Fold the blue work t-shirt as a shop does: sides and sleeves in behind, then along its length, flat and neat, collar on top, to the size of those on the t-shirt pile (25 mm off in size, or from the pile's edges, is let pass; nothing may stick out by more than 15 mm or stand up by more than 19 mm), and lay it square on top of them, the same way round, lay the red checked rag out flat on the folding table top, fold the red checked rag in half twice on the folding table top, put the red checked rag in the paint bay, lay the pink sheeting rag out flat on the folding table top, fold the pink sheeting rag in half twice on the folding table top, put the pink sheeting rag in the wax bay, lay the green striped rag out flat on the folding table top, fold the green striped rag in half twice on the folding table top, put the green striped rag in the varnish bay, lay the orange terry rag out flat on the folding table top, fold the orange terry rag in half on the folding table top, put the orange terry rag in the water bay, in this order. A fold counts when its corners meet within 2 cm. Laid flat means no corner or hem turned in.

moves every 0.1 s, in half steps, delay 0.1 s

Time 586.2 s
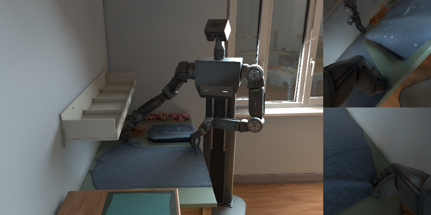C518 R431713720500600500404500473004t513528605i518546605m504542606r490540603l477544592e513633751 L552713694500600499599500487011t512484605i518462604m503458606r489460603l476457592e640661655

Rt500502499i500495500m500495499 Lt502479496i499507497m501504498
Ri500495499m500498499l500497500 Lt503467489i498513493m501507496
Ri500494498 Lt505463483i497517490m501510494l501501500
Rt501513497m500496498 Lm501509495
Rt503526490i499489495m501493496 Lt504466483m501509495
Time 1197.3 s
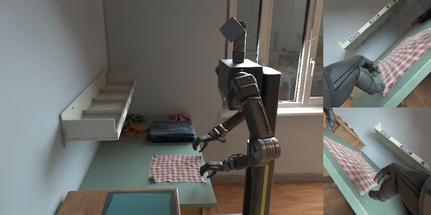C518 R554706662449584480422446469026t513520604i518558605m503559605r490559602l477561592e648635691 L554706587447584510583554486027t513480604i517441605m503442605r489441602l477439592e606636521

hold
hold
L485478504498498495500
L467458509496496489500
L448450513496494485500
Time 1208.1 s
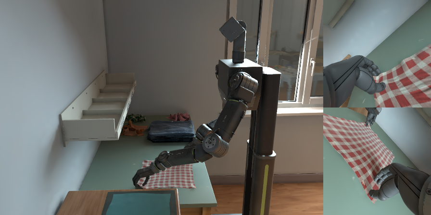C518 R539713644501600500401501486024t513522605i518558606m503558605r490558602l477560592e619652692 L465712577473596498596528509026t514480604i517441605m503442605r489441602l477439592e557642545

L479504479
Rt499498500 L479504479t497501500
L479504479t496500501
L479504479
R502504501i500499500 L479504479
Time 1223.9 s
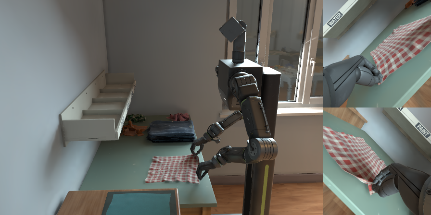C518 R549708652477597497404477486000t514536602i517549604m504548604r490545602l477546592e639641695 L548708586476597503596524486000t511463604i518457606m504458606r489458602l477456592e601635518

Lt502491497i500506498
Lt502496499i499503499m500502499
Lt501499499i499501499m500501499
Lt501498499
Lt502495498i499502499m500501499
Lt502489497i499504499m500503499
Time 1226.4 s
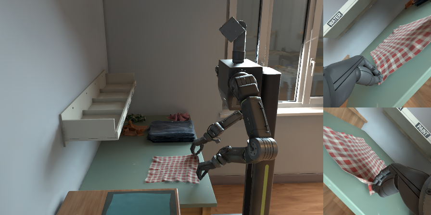C518 R549708652477597497404477486000t514536602i517549604m504548604r490545602l477546592e639641695 L548708586476597503596524486000t511463604i518458606m503458606r489458602l477456592e601635518

Lt502495498i499503499m500502499
Lt502488495i499507497m500504498
Lt502488496
Lt502490497i499506498
Lt503490497i499506498
R497498501499500502500 L499496502t502494498i499505498m501502499
R494490504498498504500 L496490505501500503500t502498499i499503499m501501499e492498498
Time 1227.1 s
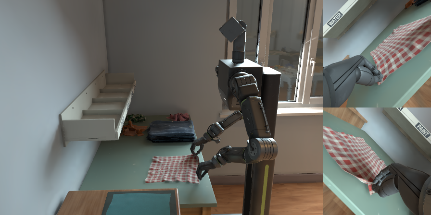C518 R549708652477597497404477486000t514536602i517549604m504548604r490545602l477546592e639641695 L548708586476597503596524486000t511461604i518458606m502458605r489458602l477456592e601635518

R487480509499498506500 L489480506502500505500t502500500i499501500m501501500
R475466515498496510500 L478466510502500510500t502497499i499501499
R464452521499494513500 L468454512502500514500t502494498i500503499m500502499
R455438525497494516500e478498552 L457440515501498516500t502495499i500502499m500502499
R449426529498494519500 L450430517502498519500
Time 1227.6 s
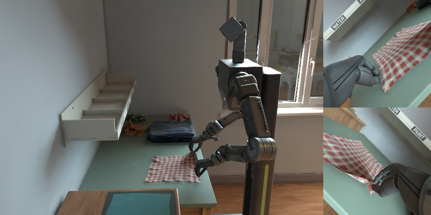C518 R544701655470595495406470484000t514536602i517549604m504548604r490545602l477546592e637641700 L543701588470595504594531487000t511463604i518459605m503458606r489458602l477456592e600634518

R443420527497494521500 L445426514502500519500t502496499
R440420520497494521500 L439424511504500520500t502497499
R437422512497494521500 L437424508502500519500m500501499
R433422506498496519500 L433422506503500517500
R430422503497498516500 L432422504503500517500t502496499e466492493
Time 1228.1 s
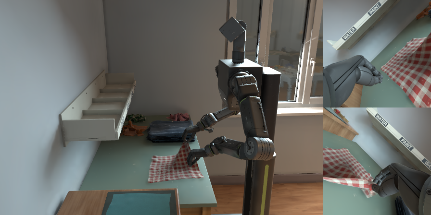C518 R532686659459591492411458481000t514536602i517549604m503548604r490545602l477546592e630641710 L532687590459591506590542487000t511464605i518459605m503458605r489458602l477456592e596633517

R428422502497498516500 L430422503503500517500t502495499e461490493
R428424502498500514500 L429422500503500517500
R431424501496500514500 L428424499502500514500
R432426499496500514500 L428426499502500514500
R432426499496500514500 L428426499502500514500t502496499
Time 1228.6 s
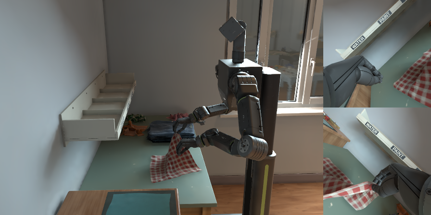C518 R517670659450586489416449481000t514536602i517549604m503548604r490545602l477546592e617645714 L517671590449586507585551488000t511464605i518459605m503458605r489458602l477456592e588631515

R429428500498500514500e424516511 L428428499502500514500
R427428501499502513500e418514510 L425430500501500512500
R425428500499500513500 L425430500501500512500
R425428500497500512500 L426428503501500512500
R427428501497500512500 L426426503501500512500
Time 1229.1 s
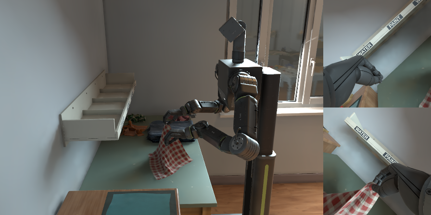C518 R502655658442581488421441483000t514536602i517549604m503548604r490545602l477546592e600648715 L501656590442581508581558489000t511464605i518459605m503457605r489458602l477456592e579630516

R426430503497500512500 L424424502501500512500e443488509
R428430504498500510500 L424424502501500512500e443484509
R425432505498500510500 L424428502502500510500
R424434502498500510500 L422432501502500510500
R423438499498500510500 L425440500502500510500
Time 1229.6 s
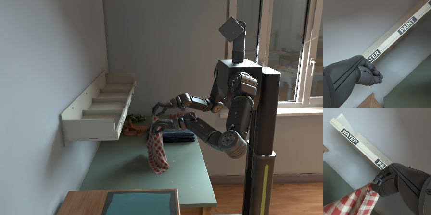C518 R485641659437577487425436484000t514536602i517549604m503548604r490545602l477546592e583647715 L484641590437577509576564489000t511464605i518459605m503457605r489458602l477456592e567628519

R428446499498500508500 L428448497
R437454502499500506500 L438458500501500507500
R452468504 L452468500
R465478504 L466478502
L482488500501500503500
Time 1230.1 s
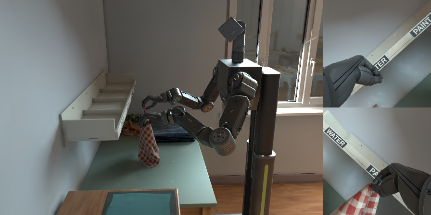C518 R471632659434574486428432484000t514536602i517549604m503548604r490545602l477546592e570644713 L470632590433574509573568490000t511464605i518459605m503457605r489458602l477456592e560626522

R493492501499500502500
hold
L502498501
hold
hold
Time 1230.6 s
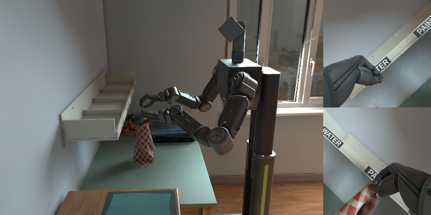C518 R469631659433573486428432484000t514536602i517549604m503548604r490545602l477546592e569644713 L468631590433573510573568490000t511464605i518459605m503457605r489458602l477456592e559626522

hold
R504500500
L504498500
R504498500
R504498500
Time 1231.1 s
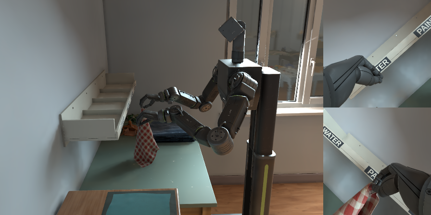C518 R470631659433573486429432484000t514536602i517549604m503548604r490545602l477546592e569644713 L469631590433573510573568490000t511464605i518459605m503457605r489458602l477456592e559626522

hold
hold
hold
hold
R502500501 L503500499
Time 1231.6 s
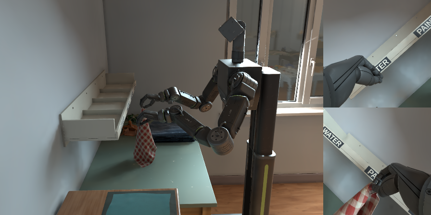C518 R470631659433573486428432484000t514536602i517549604m503548604r490545602l477546592e569644713 L469631590433573510573568490000t511464605i518459605m503457605r489458602l477456592e559626522

R499508502 L502506501
R496520505503502499500 L501514503
R498536504 L503528504499502497500e501504503
R504546502501502498500 L507542503e505508503
R515556500500500496500 L514554502499500497500
